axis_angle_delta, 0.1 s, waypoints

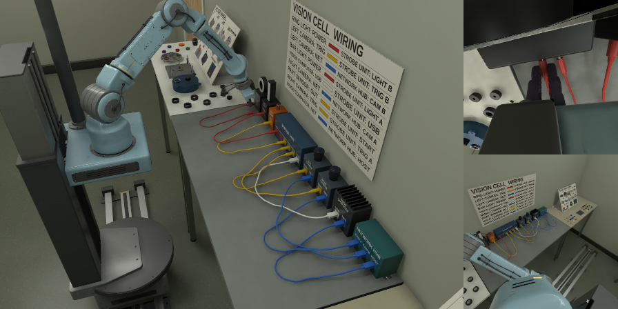R 648 155 42, 30 0 -95, 0 -100 0, 10. Base. Camera 165 -1224 863, 22 76 -61, 96 -29 -1

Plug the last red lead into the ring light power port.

position: 0.2 0.0 0.0; rotation: -0.13 -0.84 0.53 0.1; gripper: 0.0
base: 0.0 0.0 0.0
